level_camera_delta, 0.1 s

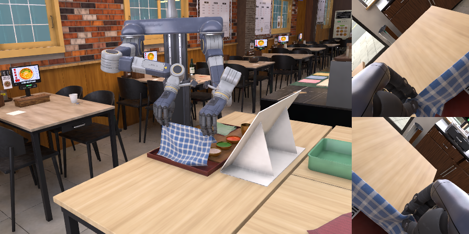R -53 397 1252, -4 100 -4, -51 -5 -86, 0, tips 16 43 122, 23 54 125, 4 51 124, -13 47 122, -27 49 109. L 109 398 1123, -3 100 -4, 73 5 68, 0, tips 15 -46 122, 22 -56 127, 3 -52 125, -13 -47 122, -28 -49 109. Base. Camera 547, -1 28 96, 100 4 0

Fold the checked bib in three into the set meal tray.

R496490494498500501500t503521490i497484493m501495497r500500500l500500500 L496490493498500501500t503479490i497520492m501507496r500500500l500500500 B500500500
